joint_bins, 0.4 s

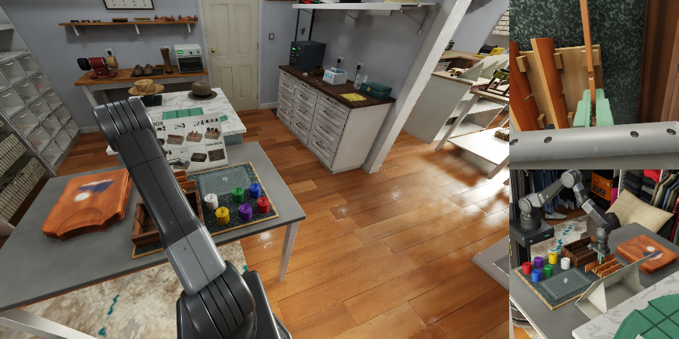R joints -19 58 65 0 56 -71, 661 140 58, 0 0 -100, -100 1 0, 5. Torso joints 472. Base. Camera -87 -27 728, 72 -25 -65, -33 -94 0

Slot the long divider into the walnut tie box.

128 119 125 128 140 128 0 128 128 128 128
